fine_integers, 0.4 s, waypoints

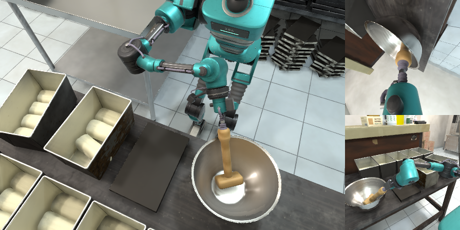R 467 101 945, 61 47 -64, -73 1 -68, 0. Camera 850 111 1588, -48 -23 -85, -41 91 -2
46692,10142,94453,-17561,14563,-2346,0

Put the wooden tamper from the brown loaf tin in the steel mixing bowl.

46710,10167,94481,-17549,14547,-2357,4000
